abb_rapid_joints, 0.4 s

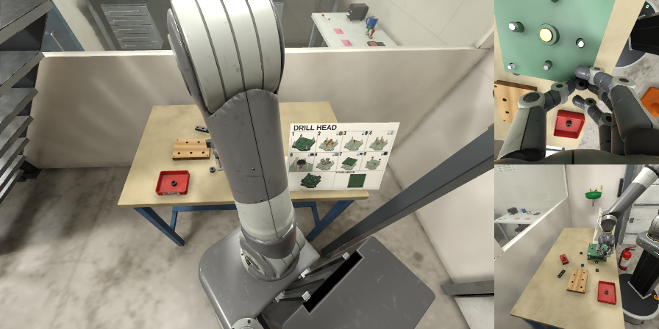R joints -10 13 -27 131 -1 44 168, 433 -100 124, 0 0 -100, -91 40 0, 20, tips 0 -14 174, 30 5 174, 0 30 179, -30 3 173. Torso joints 817. Base. Head -36 55. Camera -1 114 795, 46 -34 -82, -59 -81 0
MoveAbsJ [-10.2,13.3,-27.3,131.3,-0.9,43.5,167.9], vmax, fine, tool0;
g_MoveTo 20.4;
Set_thumb [0.0,-14.0,174.2];
Set_index [30.3,5.4,173.6];
Set_middle [0.0,29.7,179.5];
Set_ring [-30.3,3.3,173.2];
Set_torso [816.5];
Set_base [0.0,0.0,0.0];
Set_head [-36.1,55.0];

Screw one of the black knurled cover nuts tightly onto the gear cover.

MoveAbsJ [-10.6,12.6,-28.0,132.7,-1.2,42.6,169.7], vmax, fine, tool0;
g_MoveTo 29.6;
Set_thumb [0.0,-20.3,174.1];
Set_index [30.3,13.8,174.6];
Set_middle [0.0,35.5,179.2];
Set_ring [-30.3,11.7,174.2];
Set_base [0.1,0.0,0.0];
